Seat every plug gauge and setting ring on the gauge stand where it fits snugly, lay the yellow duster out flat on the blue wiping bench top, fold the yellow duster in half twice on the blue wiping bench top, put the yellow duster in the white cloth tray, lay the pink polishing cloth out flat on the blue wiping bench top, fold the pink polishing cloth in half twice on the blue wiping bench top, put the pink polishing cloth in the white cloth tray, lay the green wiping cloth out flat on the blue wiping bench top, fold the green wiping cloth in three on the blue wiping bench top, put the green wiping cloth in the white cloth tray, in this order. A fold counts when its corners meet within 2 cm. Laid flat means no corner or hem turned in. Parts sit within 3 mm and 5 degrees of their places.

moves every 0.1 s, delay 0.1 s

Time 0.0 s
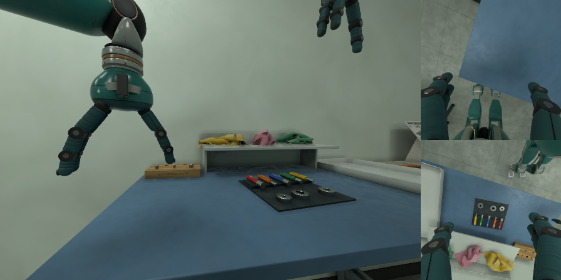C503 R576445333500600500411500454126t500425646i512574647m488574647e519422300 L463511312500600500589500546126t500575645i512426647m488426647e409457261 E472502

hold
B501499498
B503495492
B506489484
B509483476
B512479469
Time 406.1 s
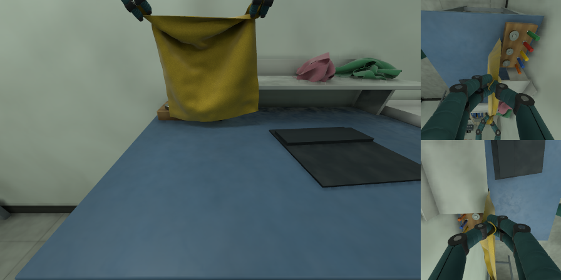C532 R526480348493600507499507400000t500496646i512501646m488505647e571442284 L465481348545589506502493600000t500505646i512494648m488498647e410434276 E500531

R500513488501500500500 L498514489
R500516485 L498516485e484497489
R500516484501500500500 L499516483501500500500
R501515483 L499516482
R501515483501500500500 L498517482501500500500
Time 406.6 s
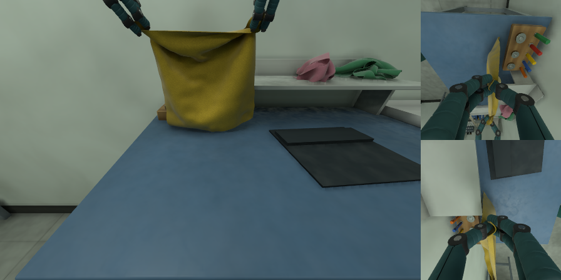C532 R529486347494599509499509400000t500496646i512501646m488505647e583444289 L468486347545589508501491600000t500505646i512494648m488498647e407431277 E500531

R500515482 L498516483
R500515482 L498515484501500500500
R500514482501500500500 L499515483501500500500
R500515483 L499514483501500500500
R501515483501500500500 L499515483501500500500
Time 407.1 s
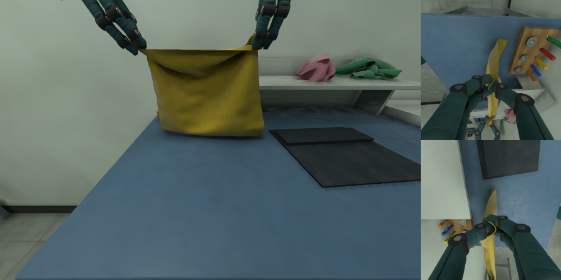C532 R529493337493599512499512401000t500496646i512501646m488505647e591447287 L467495338545589509501489599000t500505646i512494648m488498647e399432272 E500531

R501516482501500500500 L499516483501500500500
R502517482501500500500 L499516483501500500500
R502517483501500500500 L500516483502500500500
R501517484501500500500 L500516484
R500517484501500500500 L499516484501500500500
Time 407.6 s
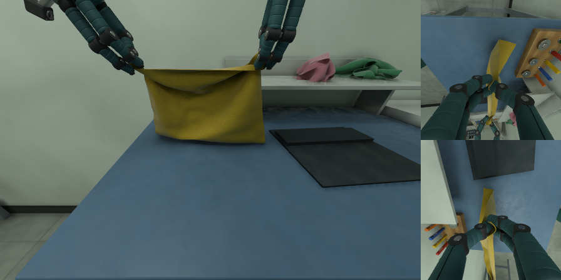C532 R529503328493599514499514401000t500496646i512502646m488505647e599451284 L467504328546588512501486599000t500505646i512494648m488498647e393433267 E500531

R501517483501500500500 L500516483501500500500
R501516482501500500500 L501516481502500500500
R500516483501500500500 L500515482
R500517484501500500500 L500515483501500500500e496498494
R500517484502500500500 L499516483501500500500
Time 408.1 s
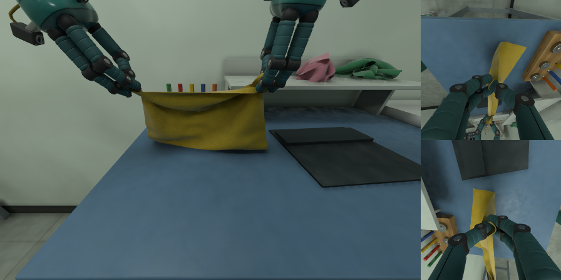C532 R529511320493598516499516401000t500496646i512502646m488505647e602454283 L468511320546588514501484599000t500505646i512495648m488498647e390433264 E500531

R501517484 L499515484502500500500
R501518483501500499500 L499517483
R501516483 L499516484501500500500
R501516483501500500500 L499516484501500500500
R501517484501500500500 L498517483501500500500
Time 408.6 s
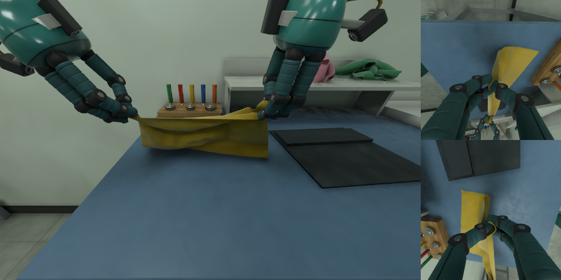C532 R529521310493598519499519402000t500496646i512502646m488505647e606459281 L467521311546587517501481598000t500505646i512495648m488498647e388434262 E500531

R501516484501500500500 L499516482501500501500
R500515483501500500500 L499516482501500501500
R500515483501500500500e502504500 L499516482501500500500
R500515483 L499516482501500500500e494509498
R500515484 L498517483
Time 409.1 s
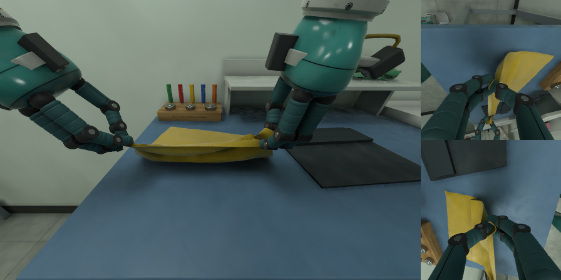C532 R529529302493598521499521402000t500496646i512502646m488505647e607462281 L467529303546587518501479598000t500505646i512495648m488498647e387435262 E500531

R499516483501500500500 L498517484501500500500
R500518483 L499517483
R500517484 L500515483
R500516484 L499514483
R500515483 L499513483
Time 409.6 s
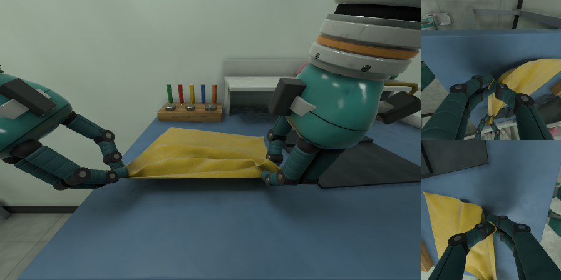C532 R528539293493597522499522402000t500496646i512502646m488505647e606469281 L467539293546587519501478598000t500505646i512495648m488498647e384443261 E500531

R500513484 L499513484
R501512485499500499500 L499513486
R501509489 L500509489499500500500
R501506493 L501506493
R501502496
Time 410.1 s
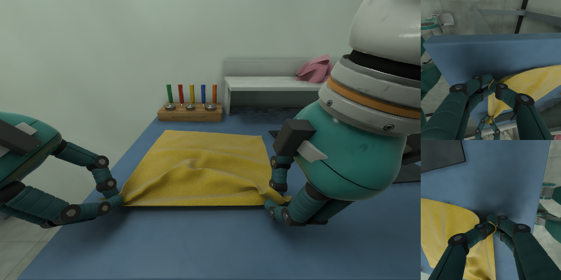C532 R529544286493598521499521402000t500496646i512502646m488505647e606473281 L467544286546587518501479598000t500505646i512495648m488498647e382449261 E500531

L500501499
R500500500
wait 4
Rt500516492m500487494 Lm500512494
Rt500506495i500498497m500495496 Lt500493495i500506496m500503497
Rt500490499i500513500m500509499 Lt500509498i500491498m500488499
Rt500480499i500521500m500517499 Lt500519500i500482499m500480500
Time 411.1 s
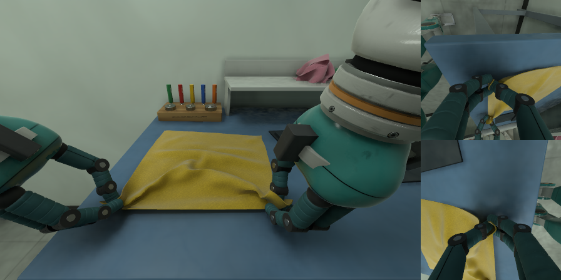C532 R529544286493598521499521402000t500495645i512502646m488506647e605474281 L467545286546587518501479598000t500506646i512494648m488497647e382450261 E500531

Rt500479500i500522500m500519500 Lt500521500i500482499m500478500
Ri500514500m500513500 Lt500514500i500487500m500486500
R500500500t500495500i500506500m500505500 Lt500505500i500495500m500494500
hold
hold
Lt500499500
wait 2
R505498500499500500500t500494500i500506500m500506500 L497497499499500501500t500506500i500494500m500495500e502492501
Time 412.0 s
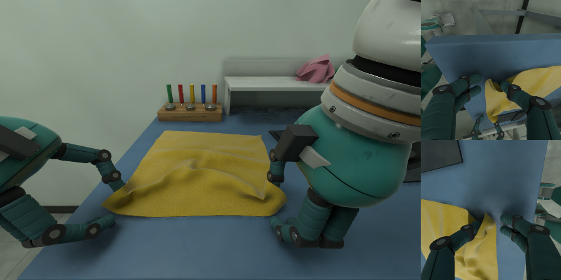C532 R529544286494598521499521402033t500474645i512524646m488524646e606474281 L467545286546587518501479598032t500525645i512476647m488475646e382450261 E500531

R510495500498500500500t500486500i500514500m500514500 L494494499498499503500t500514500i500486500m500486500
R511489502496500500500e512486494 L494489502496499505500m500487500
R509483505495500500500m500509500 L495483505495499508500
R505480505495500499500 L499481507495499509500
R500480505495500499500 L504482508495499509500
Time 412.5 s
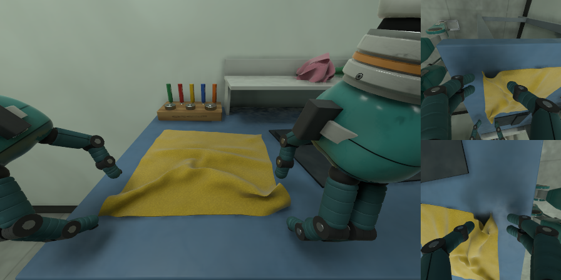C532 R533539286494598516499516401058t500462645i512537646m488536646e610468279 L464539287539591515501484599057t500538645i512463647m488463646e385441262 E500531

R495481510495500499500 L508484511495499510500
R490485513494500499500 L511488511494499511500
R485492513494500499500 L514495512494499511500
R482498512495500499500 L516500513495499511500e539491526
R481502513495500499500 L517502513495500510500
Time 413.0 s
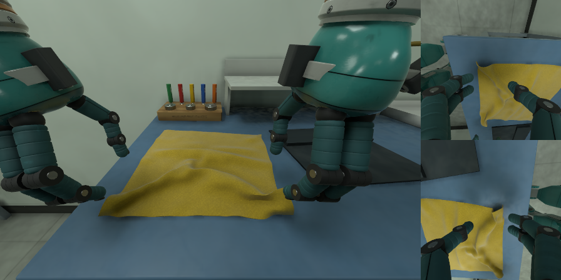C532 R529531291495600506500506400060t500461645i512538646m488538646e606463282 L468533292521598506501494600059t500539645i512462647m488462646e398432271 E500531

R481504513496500499500 L517503512496500509500
R483510511496500500500 L514509509496500508500
R486515509497500500500 L511514506497500507500
R492520505 L506518504
R498522501 L502519503500500501500
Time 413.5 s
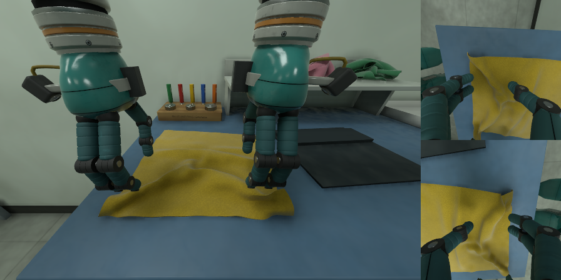C532 R520536298497600497500497400060t500461645i512538646m488538646e594469288 L476538297504600497501502600059t500539645i512462647m488462646e418434283 E500531

R500519500e499508501 L500516501
R500514500 L499511500
R500507500
hold
R500500500
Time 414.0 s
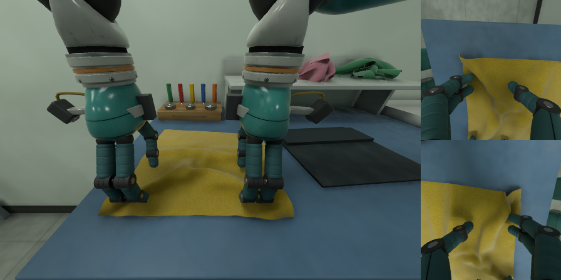C532 R516545292497600498499498400060t500461645i512538646m488538646e591473282 L473545293504600498502502600059t500539645i512462647m488462646e415439280 E500531

hold
L500501500
R500501499 L500501499
R500502497 L500502497
R500504496 L500503496
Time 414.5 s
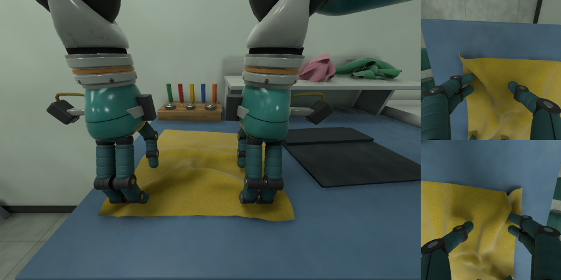C532 R519544297497600498500498400060t500461645i512538646m488538646e594471288 L476544297504600498501502600059t500539645i512462647m488462646e419437285 E500531

R500505497 L500504497
R500505498 L499505498
R500505499 L499505499e504500501
R499505500 L500505500
R499504501 L500504500
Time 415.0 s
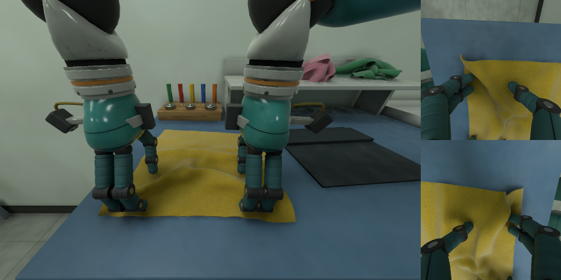C532 R519546296497600498500498400060t500461645i512538646m488538646e594473288 L476546296504600498501502600059t500539645i512462647m488462646e419438285 E500531

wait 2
Rt500500501i500500501
hold
Rt500495501i500504501m500504500 Lt500504500i500495500m500496500
R500502498t500485500i500514500m500513500 L499502498t500514500i500484500m500487500
R500502495t500473499i500526499m500521500 L499502496t500517500i500482500
R501502491t500472498i500528498m500518500 L498502495t500516500i500483499
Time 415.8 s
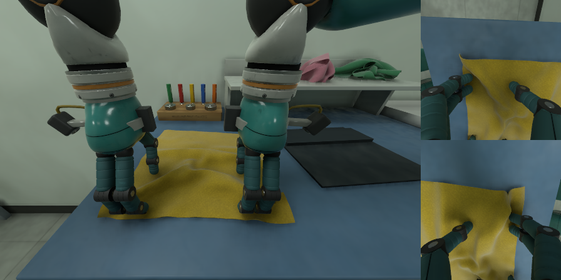C532 R519547296496600498500498400068t500457646i512542647m488542647e594473288 L476547296504600498501502600067t500543645i512458646m488458647e420438286 E500531

R502501488t500478497i500523497 L498502494t500512500i500488499
R501502489t500486497i500516497 L498502494i500495499
R500501493t500495498i500498500 L499502495i500504500
Rt500505501i500491502 Lt500501500i500506501
R500500499t500509502i500490502 Lt500498500i500506501
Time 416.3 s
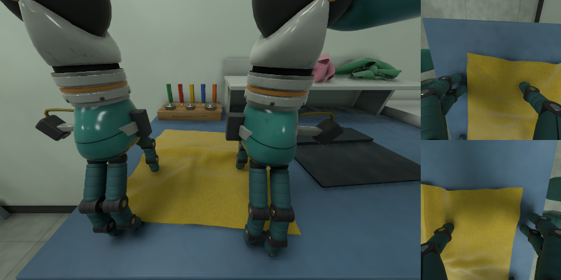C532 R519547291497600498500498400120t500427643i512568645m488560647e594474288 L476547293504600499501501600096t500560645i512444646m488449646e419437285 E500531

Rt500510502i500494501 Lt500495500
Rt500509502 L499501499t500494500
Rt500508502 Lt500493500
Rt500503502i500498500m500499500 Lt500494500
Rt500507502i500493501m500493501 Lt500495501
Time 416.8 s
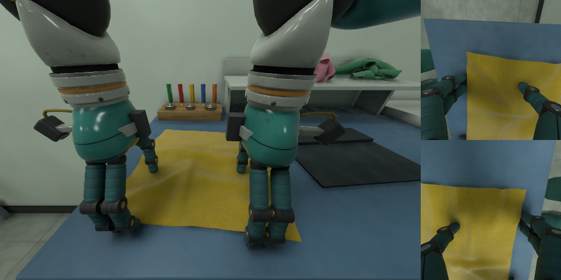C532 R519547291497600498500498400106t500437645i512561646m488560647e594474287 L476547293504600498501502600090t500556645i512449647m488449646e419437285 E500531

Rt500513502i500488501m500488501 Lt500495501
hold
Rt500509501
Rt500505500
Rt500503499m500499499
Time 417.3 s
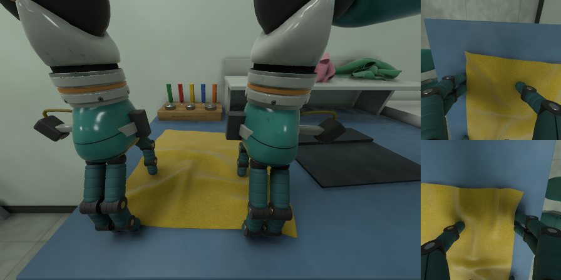C532 R519547291496600499500499400087t500445647i512549647m488549648e595473287 L476547293504600498501502600086t500552645i512449647m488449646e419437285 E500531

R500501499
R501498500i500499499m500499499 L499498499
R501494500t500502500i500498500m500499500 L499495500
R501489500m500498500 L500490501
R501488500t500496500i500507500m500508500 L500488501t500501500
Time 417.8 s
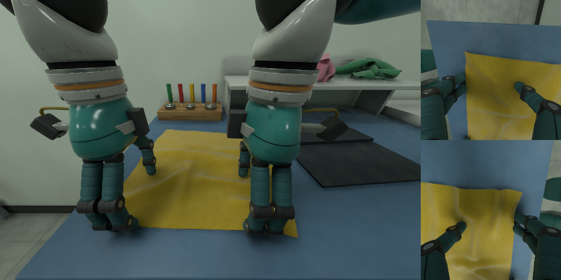C532 R520545291497600498500498400082t500448646i512548647m488547647e595473287 L475546293504600498501502600084t500550646i512449647m488449646e419437285 E500531

R502491501t500490500i500513500m500514500 L499490501t500502500
R501495501 L499494501
R500497501i500507499
hold
hold
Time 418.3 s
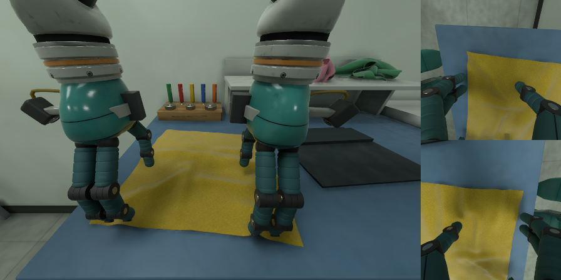C532 R520541291497600498500498400103t500439646i512559647m488559647e596470287 L475541293504600498501502600085t500552646i512449647m488449646e417434283 E500531

hold
R504500502t500507500i500493500m500494500 L498501502t500496500i500505500m500505500
R507500503t500506500i500489500m500489500 L495500505
R509500504i500495500 L493500506t500499500i500501500m500501500
R510500505i500495500m500496500 L492500506t500496500i500502500m500503500
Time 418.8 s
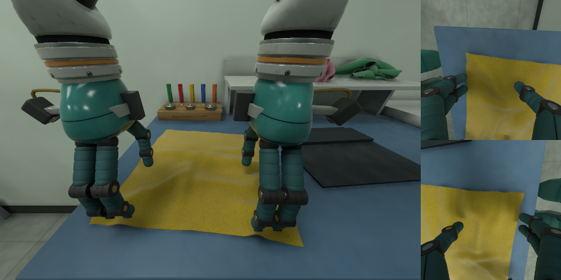C532 R522541292497600498500498400094t500444646i512554646m488555647e597470287 L474541294504600498501502600080t500549646i512452647m488453646e416434283 E500531

R511501506i500497500m500498500 L491500506t500499500m500501500
R510502505t500502500 L492501506t500497500i500504500m500504500
R508505504t500504500 L493505505t500492500i500509500m500508500
R505508503t500501500 L495508504t500500499i500501500m500499500
R502511502t500505500i500496500m500496500 L497510502t500502500i500498500m500497500
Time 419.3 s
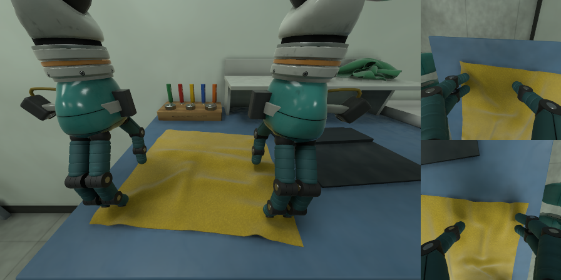C532 R527542294496600498500498400086t500446646i512550646m488550647e601470284 L470542297504600498501502600071t500545646i512456647m488457646e413436282 E500531

R500511501t500503500i500499500m500499500 L499511501
R500510500t500505500i500496500m500496500 L499511500
R500508500t500501500i500501500m500501500 L499509501
R500505500 L500506500
Rt500499500i500502500
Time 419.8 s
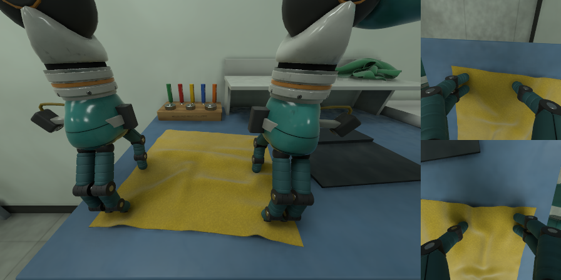C532 R527547295496600498500498400079t500451646i512547646m488547647e601473284 L469547298504600498501502600075t500546645i512454646m488454646e413439283 E500531

Rt500499500 Lt500501500
Ri500503501 Lt500501500
R501503499t500495500i500506501m500504500 Lt500505500i500496500m500497500
R501503496t500484499i500516500m500512500 L499505498t500511500i500490500m500492500
R501503494t500482499i500518500m500512500 L499505496t500513500i500489500
R501503493t500484499i500516499 L499505495t500512500i500488501
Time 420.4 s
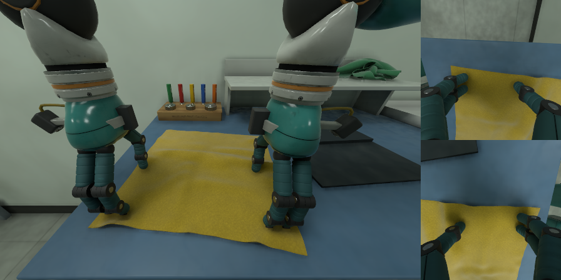C532 R527547294496600498500498400100t500440645i512558647m488558647e602473284 L469547298504600499501501600083t500551645i512453646m488448647e413438283 E500531

R500503494t500489498i500512498 L499505494t500511499i500487500e503500501
R500503496i500510498 Lt500510499i500486500
Li500487499
Ri500509498 Li500486499
Rt500498500i500507498 Lt500504500i500485499
